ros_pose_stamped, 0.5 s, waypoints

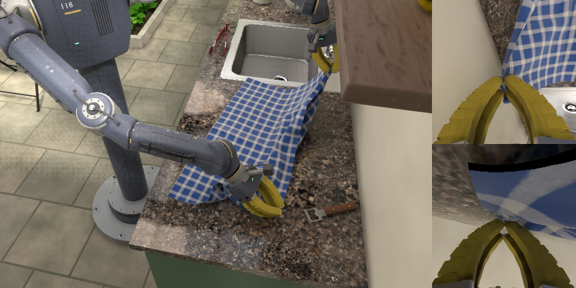R 885 157 20, 68 39 -62, -49 87 1, 0. L 655 596 188, 40 21 -89, -79 -42 -45, 1. Camera 1191 -277 837, -55 40 -73, 59 81 0
right_pose: {position: {x: 0.8847, y: 0.1571, z: 0.0196}, orientation: {x: -0.226, y: 0.871, z: 0.114, w: 0.422}}
right_gripper: {position: 0.0000}
left_pose: {position: {x: 0.6546, y: 0.5958, z: 0.1876}, orientation: {x: -0.834, y: 0.501, z: -0.120, w: 0.198}}
left_gripper: {position: 0.0008}

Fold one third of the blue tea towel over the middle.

right_pose: {position: {x: 0.8860, y: 0.1556, z: 0.0266}, orientation: {x: -0.226, y: 0.871, z: 0.113, w: 0.422}}
right_gripper: {position: 0.0010}
left_pose: {position: {x: 0.6548, y: 0.5958, z: 0.1874}, orientation: {x: -0.834, y: 0.501, z: -0.120, w: 0.198}}
left_gripper: {position: 0.0007}
